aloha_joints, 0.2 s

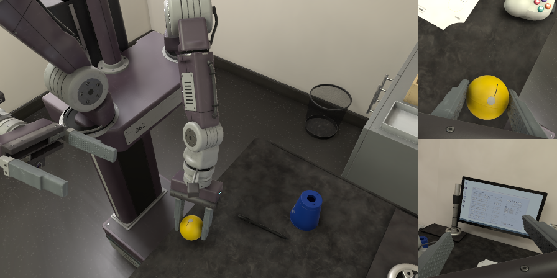R joints 93 12 146 74 92 -2, 305 -345 367, 97 23 -7, 24 -89 38, 110. L joints -45 54 91 34 18 120, 389 -203 45, 11 -35 -93, -96 -29 0, 58. Torso joints 730. Camera 672 -488 796, -42 54 -73, 80 61 -1
[-0.780, 0.949, 1.588, 0.593, 0.320, 2.101, 0.53, 1.616, 0.215, 2.557, 1.287, 1.605, -0.040, 1.00, 0.730]

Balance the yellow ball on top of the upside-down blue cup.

[-0.758, 0.840, 1.623, 0.452, 0.370, 2.297, 0.42, 1.615, 0.213, 2.558, 1.287, 1.604, -0.040, 1.00, 0.730]
